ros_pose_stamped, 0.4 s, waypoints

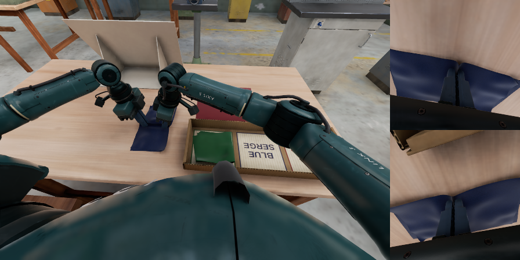R 437 187 17, -1 26 -97, -100 -4 0, 2. L 431 266 17, 1 -26 -97, 100 4 0, 2. Base. Head 10 52. Camera 103 13 442, 61 11 -79, 17 -98 0
right_pose: {position: {x: 0.4368, y: 0.1866, z: 0.0169}, orientation: {x: -0.716, y: 0.685, z: 0.096, w: 0.090}}
right_gripper: {position: 0.0024}
left_pose: {position: {x: 0.4314, y: 0.2662, z: 0.0166}, orientation: {x: 0.686, y: 0.716, z: -0.092, w: 0.092}}
left_gripper: {position: 0.0022}
base: {forward: 0.0000, left: 0.0000, turn_left: 0.000}
head: {pan: 0.175, tilt: 0.907}

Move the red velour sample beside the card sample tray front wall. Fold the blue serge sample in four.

right_pose: {position: {x: 0.4363, y: 0.1852, z: 0.0302}, orientation: {x: -0.716, y: 0.686, z: 0.095, w: 0.089}}
right_gripper: {position: 0.0038}
left_pose: {position: {x: 0.4327, y: 0.2665, z: 0.0300}, orientation: {x: 0.686, y: 0.716, z: -0.092, w: 0.092}}
left_gripper: {position: 0.0037}
base: {forward: 0.0000, left: 0.0001, turn_left: 0.000}
head: {pan: 0.173, tilt: 0.907}
